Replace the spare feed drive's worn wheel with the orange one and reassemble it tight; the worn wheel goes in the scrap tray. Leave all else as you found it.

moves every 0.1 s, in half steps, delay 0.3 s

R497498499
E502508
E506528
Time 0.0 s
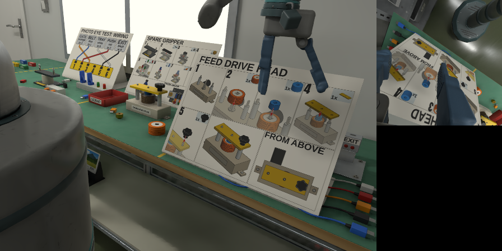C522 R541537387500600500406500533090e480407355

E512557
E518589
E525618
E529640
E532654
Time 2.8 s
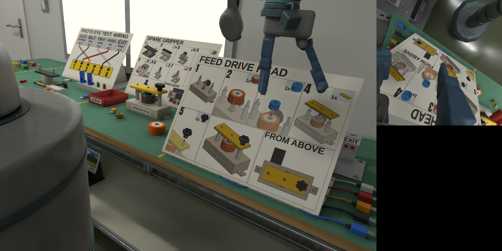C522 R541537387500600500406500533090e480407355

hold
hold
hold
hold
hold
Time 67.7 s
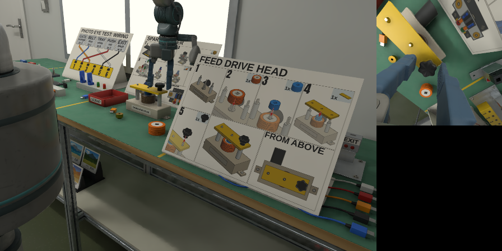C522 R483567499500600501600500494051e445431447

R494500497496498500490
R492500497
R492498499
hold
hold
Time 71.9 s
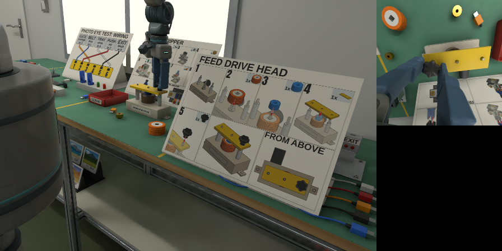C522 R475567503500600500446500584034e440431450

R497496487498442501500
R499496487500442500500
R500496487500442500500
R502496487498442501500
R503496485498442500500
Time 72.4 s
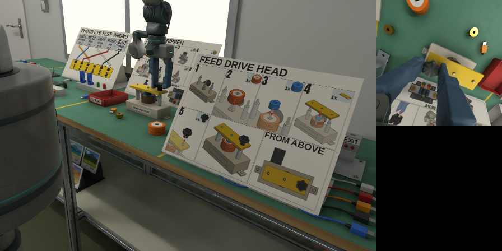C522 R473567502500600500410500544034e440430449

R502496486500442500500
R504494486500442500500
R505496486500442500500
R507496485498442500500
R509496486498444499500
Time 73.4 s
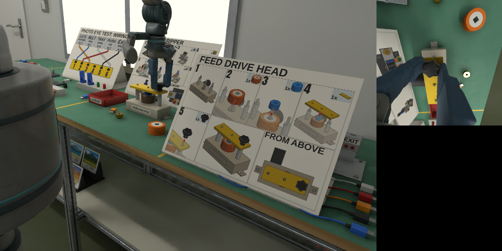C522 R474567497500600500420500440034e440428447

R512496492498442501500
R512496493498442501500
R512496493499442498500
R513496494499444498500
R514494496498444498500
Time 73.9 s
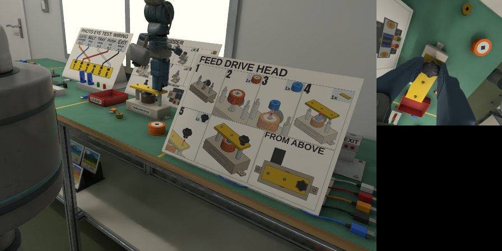C522 R475567496500600500463500407034e441428446

R514494495500444498500
R512496497500450500500
R509494497498458500500
R507496498500470498500
R505496497501480498500
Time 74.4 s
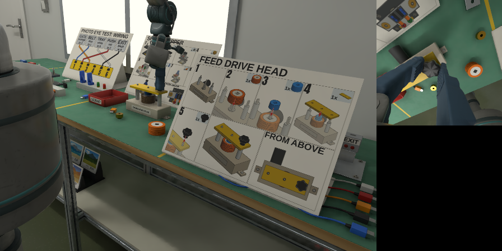C522 R478567495500600500516500401034e443428446

R505494498498488499500
R503492497
hold
hold
hold
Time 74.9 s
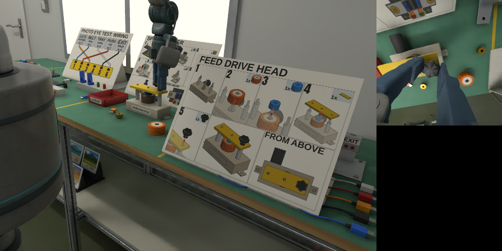C522 R479567496499600499541500409034e443429446

hold
hold
R499498497500500500500
hold
hold
hold
R499498497500500500515
R499498497500500500508
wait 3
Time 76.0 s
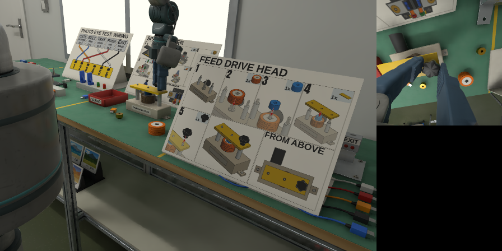C522 R479567495499600499542500409042e443429446

hold
hold
hold
R501496498501500498508
R505496494
R505496489501502498500
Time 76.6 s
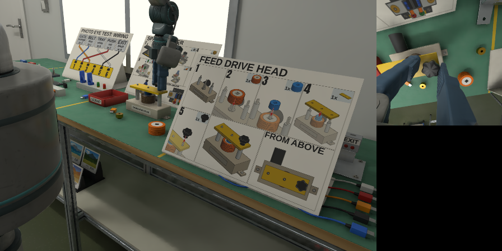C522 R479567495499600499542500409043e443429446

R505498489
R501498492501504498500
R498498495501512498500
R494496498500524500500
R491498496500538500500
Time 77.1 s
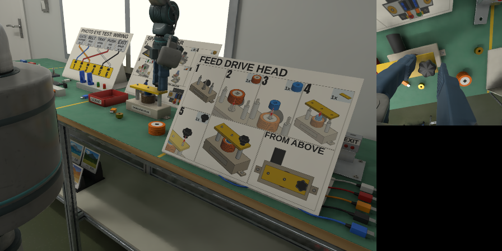C522 R480567494500600500541500409051e443428445

R489498496500550500500
R486498497500562500500
R484498498502570500500
R482498502502572500500
R484498504500572500500
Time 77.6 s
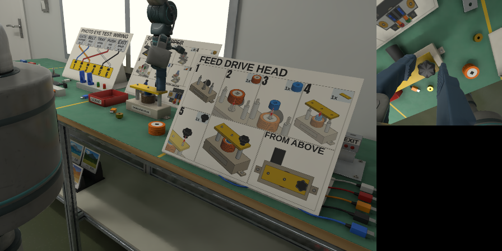C522 R478567493501600500508500400051e443428445

R485498504500574500500
R485498506501574502500
R486496508501572502500
R489498509500572500500
R492498512501574499500
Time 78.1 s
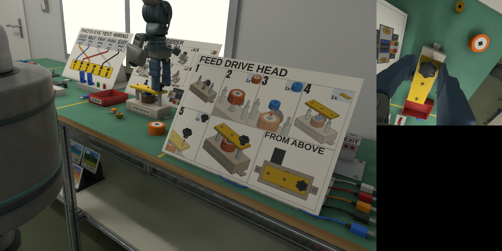C522 R475567494501600500449500414051e441427446

R495498514503574500500
R495498513502572501500
R495498513500572500500
R497496512500572500500
R501496512502572500500
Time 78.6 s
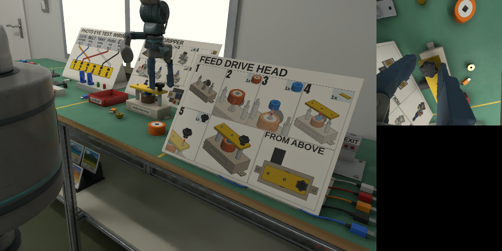C522 R472567498501600500404501473051e439428447

R505498514502574500500
R505498513502574500500
R505496513502572499500
R506496511500572500500
R509498509501574502500
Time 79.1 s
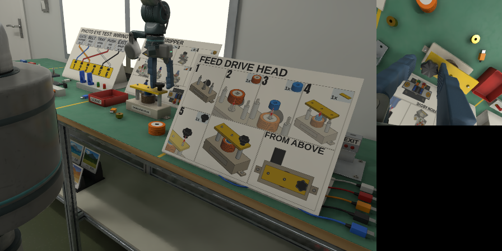C522 R473567502501600500408501540051e439429449

R512498507503574500500
R513496503501572498500
R513496501500572500500
R513496501500572500500
R515498500502572501500
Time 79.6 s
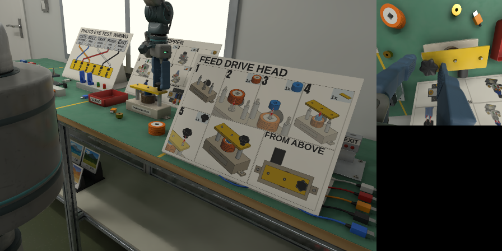C522 R475567505501600500455500589051e440431450

R514498498502574498500
R514498496500574498500
R513498494500572500500
R514498492502572499500
R512498488502572499500
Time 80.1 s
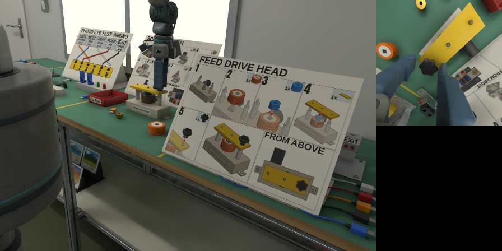C522 R479567505501600500522500597051e442433450

R509496487500572500500
R507496486500574500500
R506496487500574500500
R506496484500572500500
R503498484500568500500
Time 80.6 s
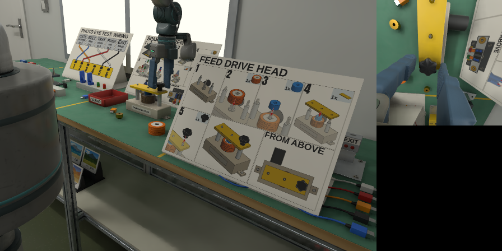C522 R483567503500600500579500561051e444433449

R500498487501560498500
R500498490500548498500
R499498492500536500500
R500498492500524500500
hold
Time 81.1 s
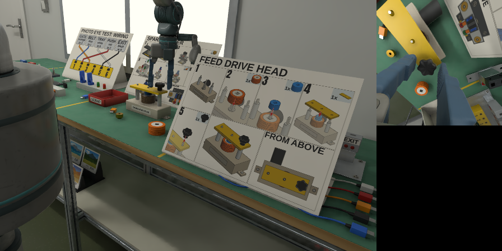C522 R484567499501600500600499503051e445432447

hold
hold
R492498501500498502496
R486500502500498502490
R486500502
R490498499
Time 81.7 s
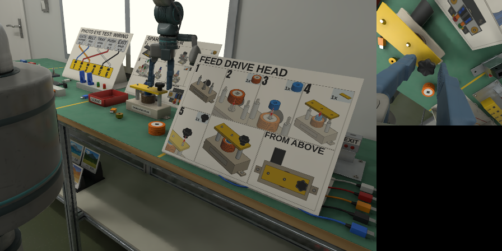C522 R484567498501600500599499489051e445431447

hold
R498498498
R498498498500500500493
hold
R498498498500500500492
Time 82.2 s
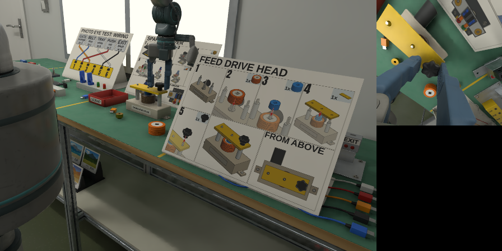C522 R482567499500600500599500490041e444431447

hold
hold
R500498498500500502504
hold
hold
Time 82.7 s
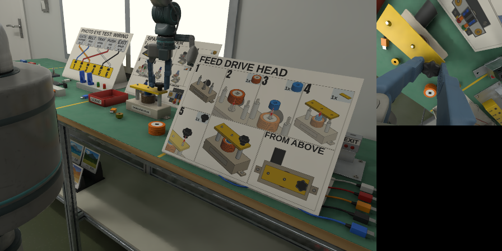C522 R482567499500600500599500490034e444431447

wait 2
R500498500500492502500
R498498500500482502500
R498498502500472502500
R498498504500464502500
R498498504500454502500
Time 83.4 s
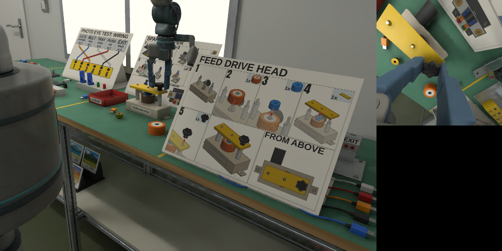C522 R482567499500600500600500490034e444431448

R497498506500446502500
R497498506500444502500
R494496505500444500500
R494496504500442500500
R493496505499442502500
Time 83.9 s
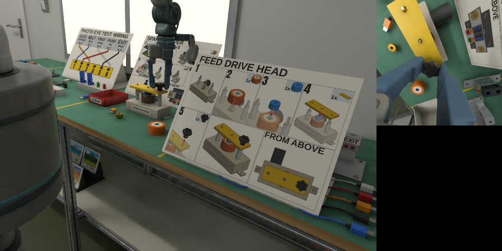C522 R481567500500600500597500524034e444432448

R492496504500442500500
R490496505501442501500
R489498502500442503500
R488498501500442500500
R489498501500444500500
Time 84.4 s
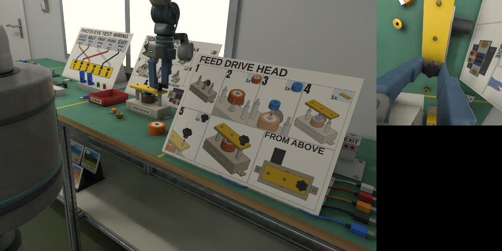C522 R480567503501600500567500574034e443432449

R489498500499444503500
R489498499501442502500
R489498498500442500500
R490496497500444500500
R490496496500444502500
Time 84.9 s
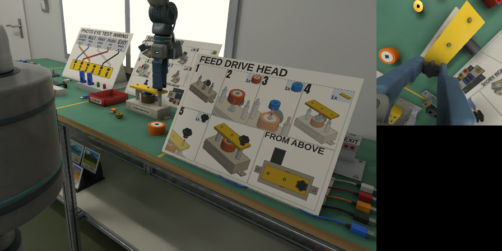C522 R478567504500600500519500598034e442432450

R491496495500442502500
R489496493500442500500
R489496494500444500500
R490496493500444500500
R489496491500442500500
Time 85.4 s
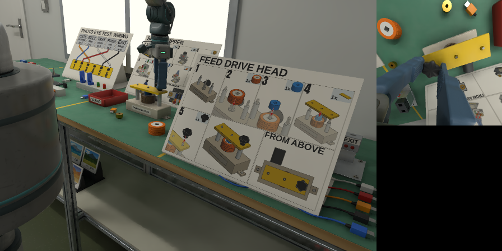C522 R476567504500600500470500595034e441431450

R490496490499442502500
R493496490499444501500
R494496489500444500500
R495496489500444500500
R497498488498442501500
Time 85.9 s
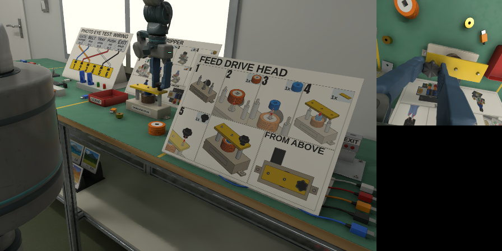C522 R474567502500600500421500561034e440430449

R498498488498442501500
R497496488500444500500
R499496488500444500500
R502496488498442500500
R501496488498442500500
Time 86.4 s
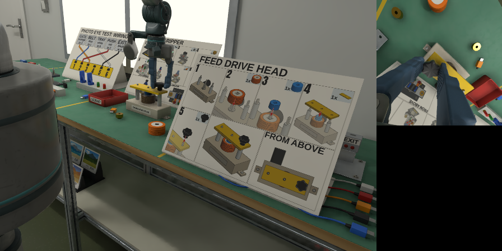C522 R473567500500600500401500512034e440429449

R502494488500444500500
R504494489500444500500
R505494489500442500500
R506494490500442500500
R507494490498444499500
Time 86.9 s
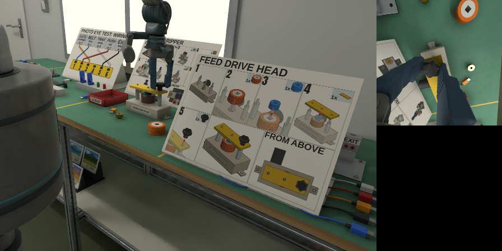C522 R473567498500600500409500459034e440428447

R507494490499444499500
R508494491500442500500
R509494492500442500500
R510494493499444498500
R510494494499444498500
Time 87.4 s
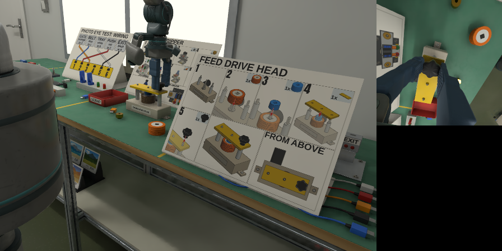C522 R475567496499600500443500418034e441428446

R511494495499442498500
R510494496500442498500
R510494497500444500500
R508496496500452500500
R507496497500460498500
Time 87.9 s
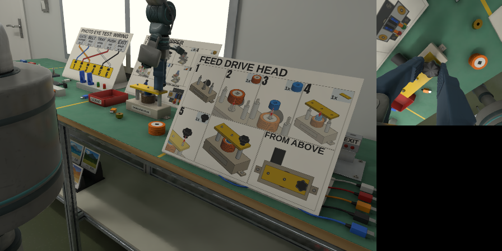C522 R477567495499600500489500401034e442428446

R504496499500470498500
R504496499501478498500
R503494499500488500500
R501492498
hold
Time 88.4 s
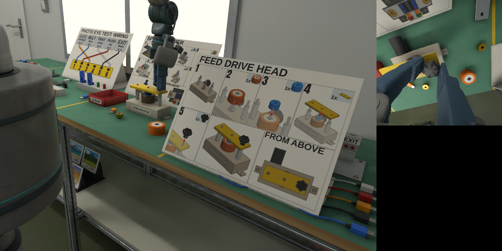C522 R479567495499600500536500407034e443429446

hold
hold
hold
hold
R499498497500500500500
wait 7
R499498497500500500514
R499498497500500500508
hold
hold
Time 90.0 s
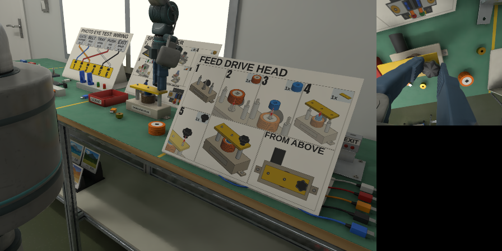C522 R479567495499600500541500409034e443429446

hold
hold
R500496500500500500508
R502494496501500498500
R503494493
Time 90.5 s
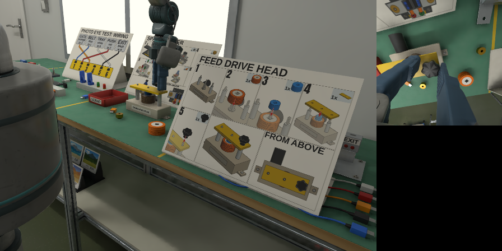C522 R479567495499600499541500409042e443429446

R502496490503502499500
R501498492503504499500
R501498494500510500500
R496496494500522500500
R491498496500536500500
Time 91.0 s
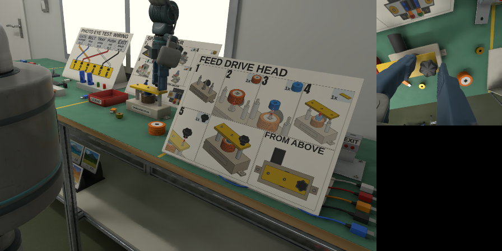C522 R480567494500600501540500409050e443428445

R488498498500546500500
R486500498500558500500
R484498499500568500500
R484498499500574500500
R484498501500574500500
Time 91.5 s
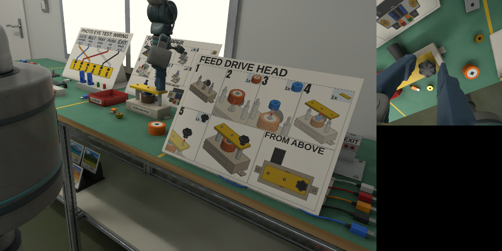C522 R478567494500600500511500401050e443428445

R484498504500572502500
R485498506501572502500
R486496508500574500500
R487496510500574500500
R489496511500572500500
